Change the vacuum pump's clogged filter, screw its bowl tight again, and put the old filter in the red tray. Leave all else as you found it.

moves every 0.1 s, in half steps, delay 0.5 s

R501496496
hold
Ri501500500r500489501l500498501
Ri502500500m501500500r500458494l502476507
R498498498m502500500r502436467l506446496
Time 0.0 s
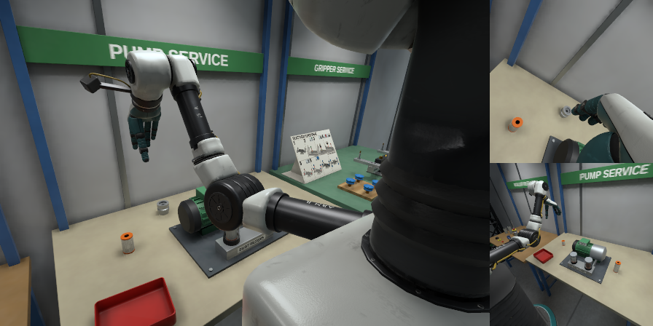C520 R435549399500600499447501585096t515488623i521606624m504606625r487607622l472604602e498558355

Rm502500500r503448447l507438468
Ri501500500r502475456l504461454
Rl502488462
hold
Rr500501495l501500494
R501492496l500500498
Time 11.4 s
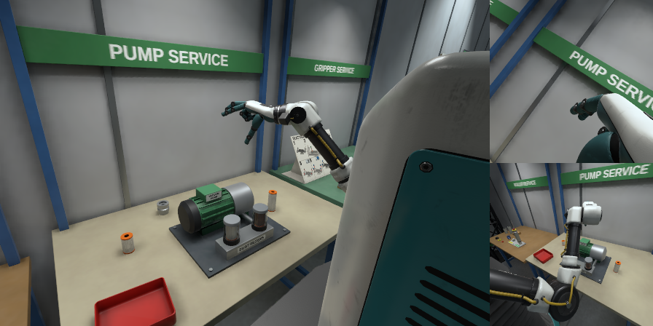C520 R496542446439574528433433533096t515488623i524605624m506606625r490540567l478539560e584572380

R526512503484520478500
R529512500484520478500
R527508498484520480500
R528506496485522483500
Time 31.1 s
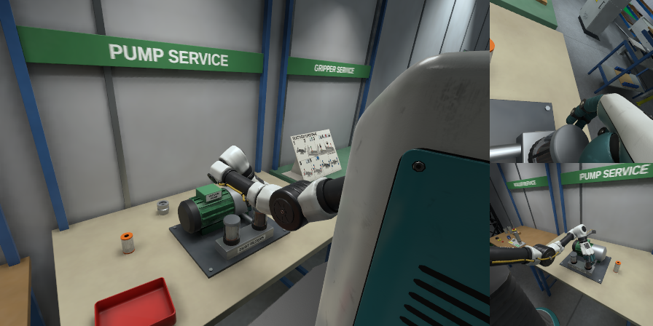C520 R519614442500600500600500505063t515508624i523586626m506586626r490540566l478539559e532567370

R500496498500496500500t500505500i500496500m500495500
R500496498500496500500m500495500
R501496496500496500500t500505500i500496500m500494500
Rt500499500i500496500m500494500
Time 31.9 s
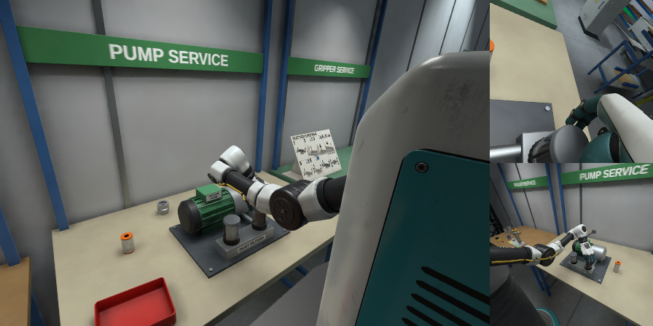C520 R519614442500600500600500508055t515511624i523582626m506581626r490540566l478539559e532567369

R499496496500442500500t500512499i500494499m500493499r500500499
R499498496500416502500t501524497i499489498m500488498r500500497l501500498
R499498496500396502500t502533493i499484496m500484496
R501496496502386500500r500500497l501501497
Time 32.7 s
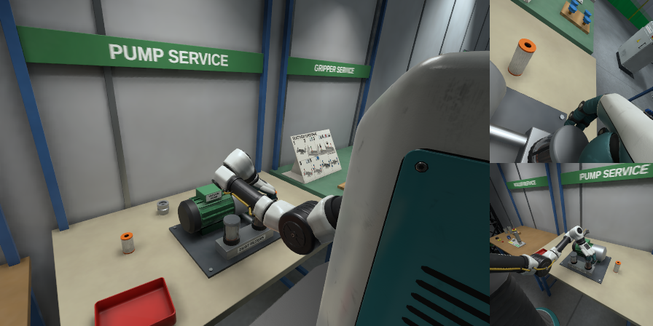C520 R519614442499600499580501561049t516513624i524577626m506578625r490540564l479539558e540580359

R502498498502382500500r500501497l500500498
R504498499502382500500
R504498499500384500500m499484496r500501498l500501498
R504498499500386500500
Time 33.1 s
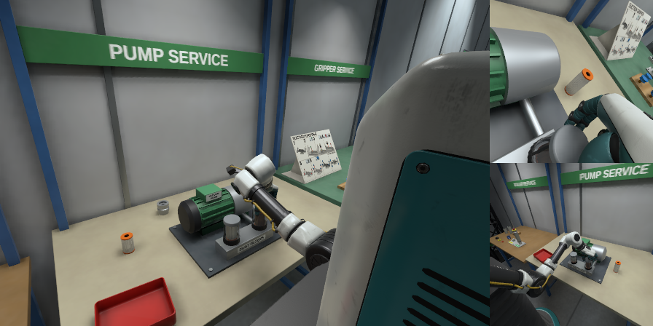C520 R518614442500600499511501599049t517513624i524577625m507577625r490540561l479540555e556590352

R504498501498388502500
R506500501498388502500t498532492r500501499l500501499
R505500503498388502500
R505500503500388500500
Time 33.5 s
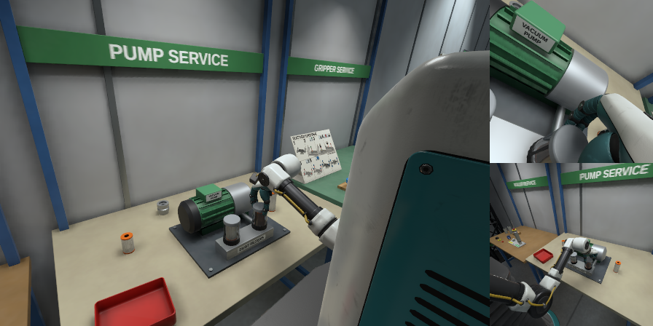C520 R518614442501600500435500576049t518513624i524577625m507577625r490541558l479540553e575588360

R505500505500390500500t497532492r499501499l500500499
R503500505498402500500
R503500505498416500500
R503500505498428498500
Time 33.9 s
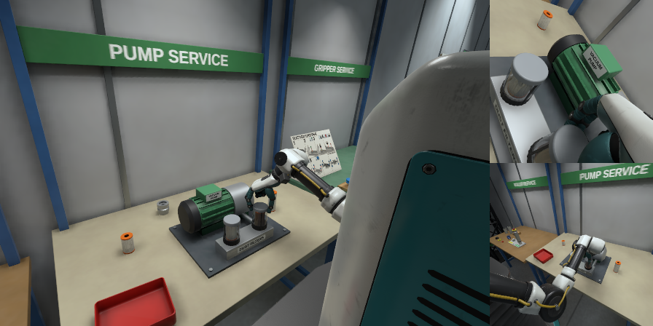C520 R518614441500600500402500518049t518513624i524577625m506577625r490541557l478542552e581581370

R501500504500440498500
R502500502500464498500t496530493i498480496m500482495r500501500
hold
hold
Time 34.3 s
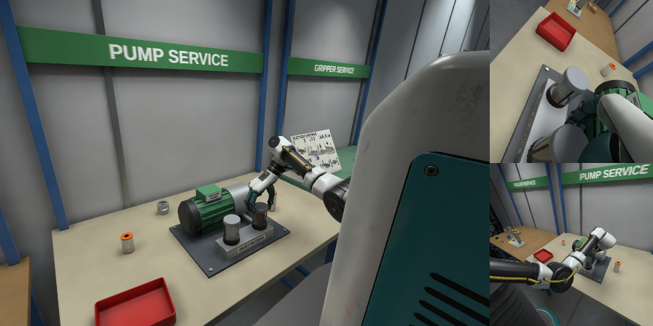C520 R519614441500600500414500449049t518514624i524577625m506578625r490542556l478542551e567570382

R500498502t497527494i498482497m499483496
R499496504t498512498i499492499m500492498
R499496504500506500500t501500500i500501500m500501500
R499496504500516500500t500497500i500503500m500502500
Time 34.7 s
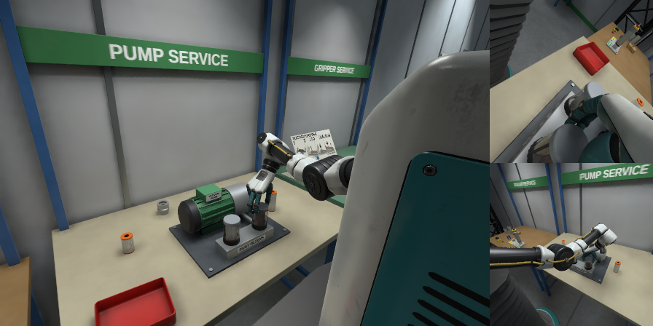C520 R519614441499600500436500423049t517514624i524578625m507578625r490543556l478542551e553557388

R500498502500540498500t500495500i499504500m500504500
R502498500500562498500t498492500i499506500m499507500r500499502l500499501
R503496496500582500500t498494500i499506500r500498506l501498505
R503494495500596500500t498498500m500502500r500499504l501499504
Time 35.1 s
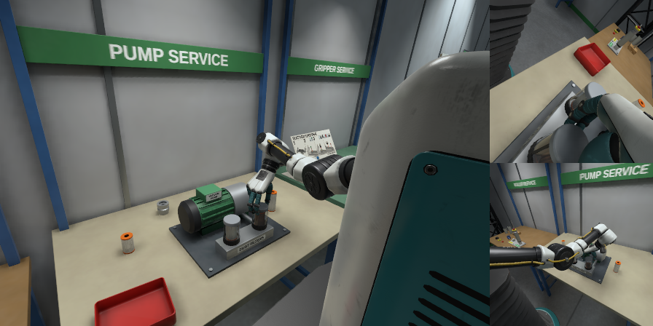C520 R519614441500600500436500423050t517514624i524578625m507579625r490543556l478542551e553557388

R502494492498606502500i499500500m500499500r500497504l501498504
R499494494498610502500i500498500r500498504l501499504
R499496496500612502500l500499504
R498498498502612502500
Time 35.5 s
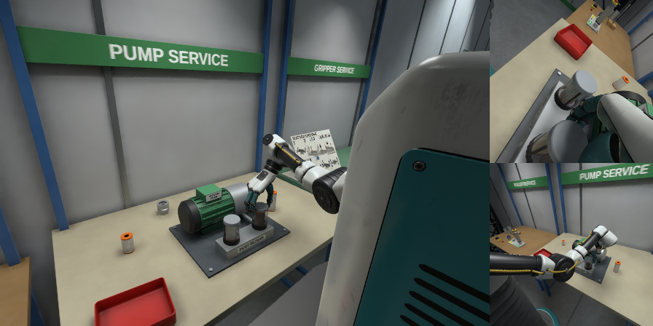C520 R519614443501600501412501452065t517507624i524586626m506587625r490542558l478541552e566569383

R498498498502612500500r500501502
R498498498500616500500t499501500l501500501
R498496498500616500500
R498498498500616498500
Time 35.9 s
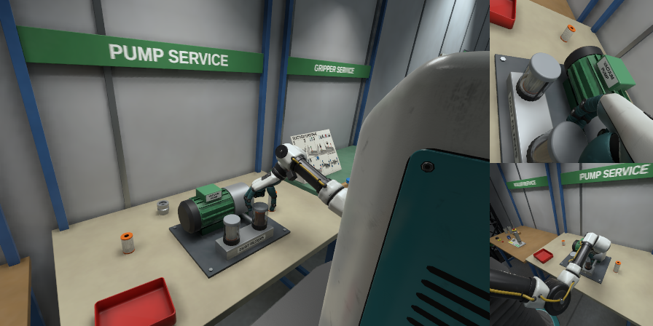C520 R519614442501600500403501524064t516507624i524586626m506586625r490539564l479539558e581580371

R498498498500618498500
R498500498498618498500
R500498498498618498500
R498498500499618496500
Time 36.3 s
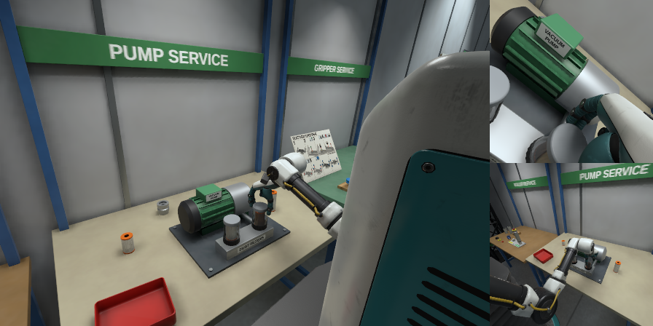C520 R519613442499600500448500586063t515508624i524586626m506586625r490540566l479539559e573589358

R498498498499618496500
R498496498499616496500
R500494498498616498500
R499494496498616498500
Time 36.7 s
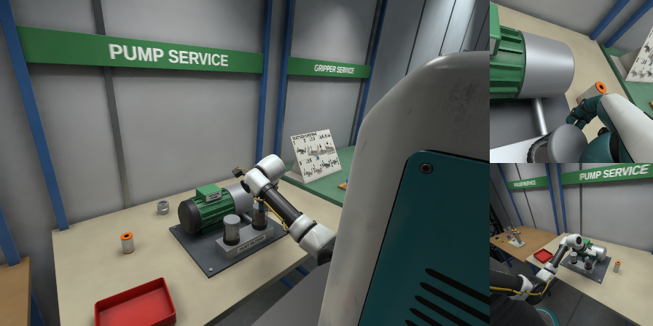C520 R519614442498600500516501599063t515508624i524586626m506586625r490540566l479539560e558590352

R501494496498596498500
R501494496500556498500
R503494495
hold
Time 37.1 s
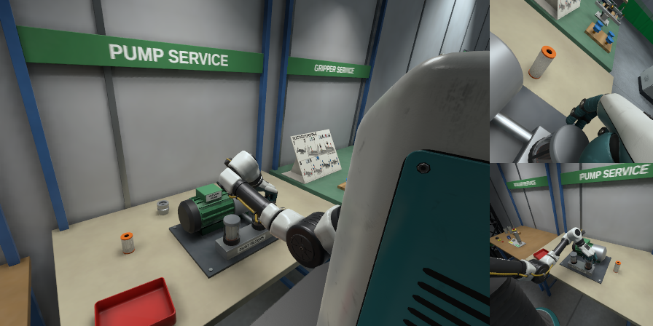C520 R519614442499600500588501548063t515508624i524586626m506586625r490540566l479539560e538578362

hold
R498496498t500504500i500497500m500496500
R498496500500498500500t500506500i500496500m500495500
R498496498500496500500i500495500m500495500
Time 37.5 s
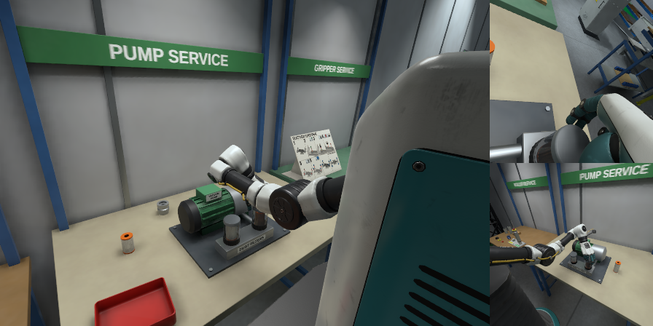C520 R519614442500600500600500505063t515508624i524586626m506586625r490540566l479539560e532567370

R500498498500496500500t500505500i500495500m500495500
R501498496500496500500t500499500i500495500m500495500
R501496496500496500500i500495500m500499500
R501496496500494500500t500501500i500499500m500499500
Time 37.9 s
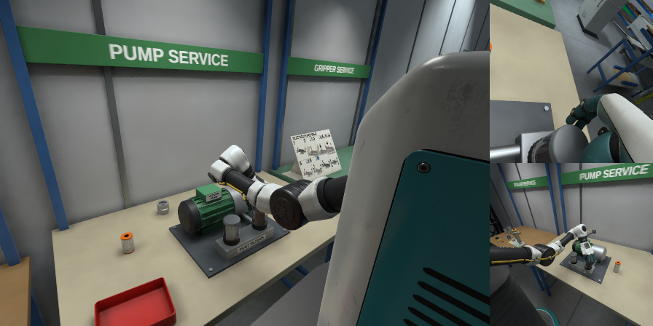C520 R519613442500600500600500506060t515510624i524584626m506584626r490540566l479539560e532567370

R498496498500488500500t500515498i499496499m500495498r500500499l500500499
R498496498500466500500t501527496i499490499m500488497r500500497l500500497
R498496498500442500500t502534492i499485497m500484495
R501496496502416500500t502532493r500500497
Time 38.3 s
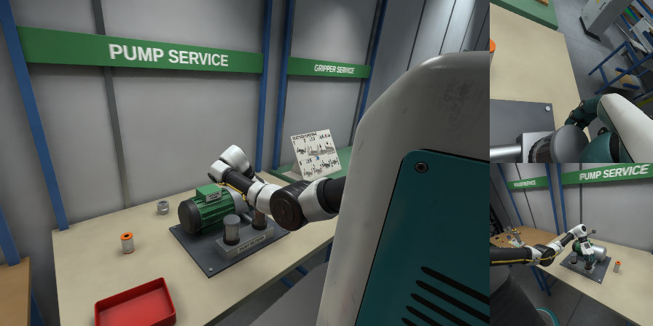C520 R519614442500600500600500509053t515511624i524579626m506579626r490540566l479539560e532568369

R501498496502396500500t502533492i499483497m500482495r500500497l501501497
R503498496500384500500
R502498498500382500500i498484497m499483496r500500497
R502498498500382500500r500501497l500500498
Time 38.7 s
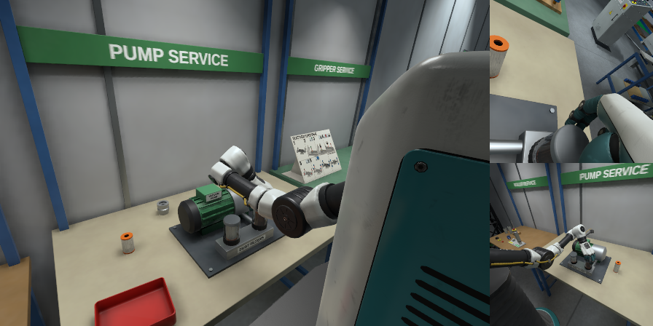C520 R519614442500600499595500530050t515514624i524578625m506579625r490540563l479539557e535573365

R502498498502382500500
R502498498502384500500r500501497l500500498
R504498499502382500500
R504498499500382500500
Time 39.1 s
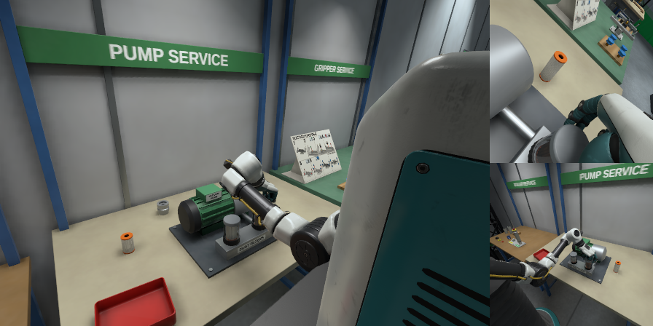C520 R518613442500600499549501587049t516513624i524577625m507578625r490540560l479540554e547586354

R504500501500382500500t498534492m500485496r500501499l500501499
R504500501500384502500
R504500501500388502500
R504500503498388502500t497533492r499502499l500501499
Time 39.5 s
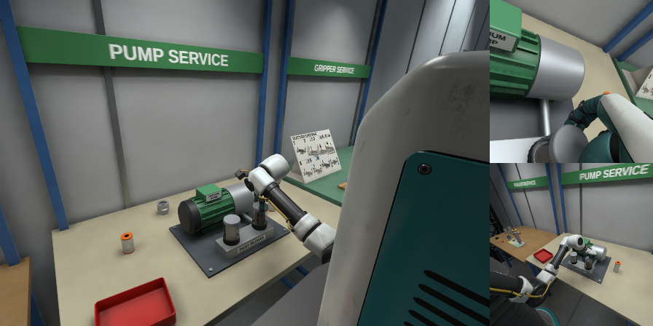C520 R518613442500600500480500598049t517513624i524577625m506578625r490541557l479540552e561591353

R504500503498388500500
R504500503498390500500
R503500505500390500500
R503500505498400502500
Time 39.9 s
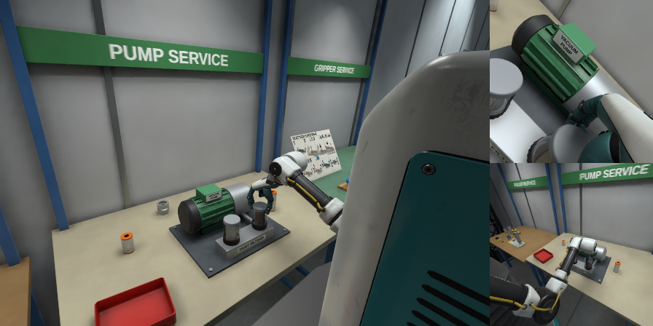C520 R518613441500600500411500545049t517514624i524577625m506578625r490542556l478541551e581584366

R501500504498416502500
R501500504498428500500
R500500502500440498500t496532492m500483496
R500500502500464498500
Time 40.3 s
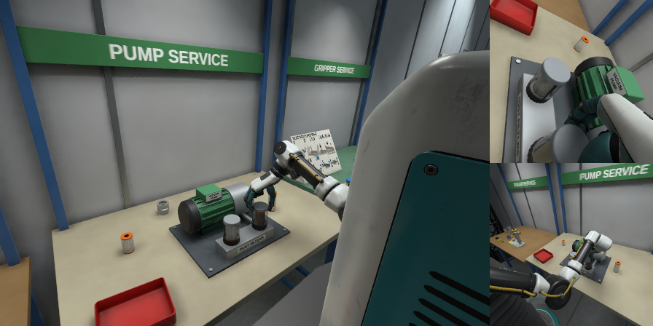C520 R519613441501600501404501471049t517514624i524578625m506578625r490543556l478542551e572573379

hold
hold
hold
R498498502t498521496i499488498m499488497
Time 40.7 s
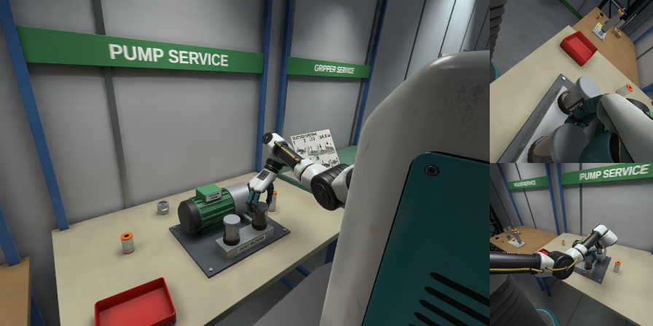C520 R519613441499600500432500427049t517515624i525579625m507579625r490543556l478542551e556560387

Rt500505500i500497500m500497500
R498498502500506500500t500498500i500502500m500501500
R498498502500516500500t500496500i499503500m500503500
R500498502498540498500t499492500i499506500m500506500r500499501l500500501
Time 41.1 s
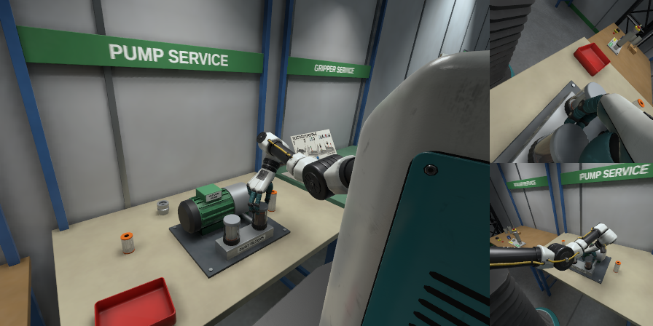C520 R519613441500600500436500423049t516515624i525579625m507580626r490543556l478542551e553557388

R500496498498564498500t499492500i499507500m499507500r500498504l500499504
R501494494500584500500t499496500i498506500m499504500r500499503l501497504
R502494492500596502500i499501500m499499500r500498506l501499504
R502494492500606502500t500501500i499498500r500499504
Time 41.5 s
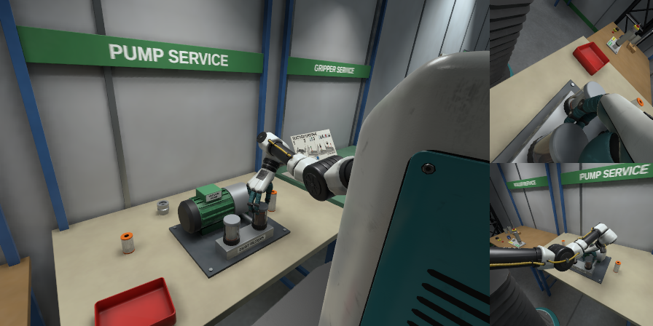C520 R519613442499600501433500426054t516513624i525582625m507582626r490543556l478542551e555559387

R499496494500612502500t500501500i500497500r500500504l500500502
R497498495500614502500r500501503l500500502
R496498497500614500500r500500502
R498498498500614500500r500500502l500500502
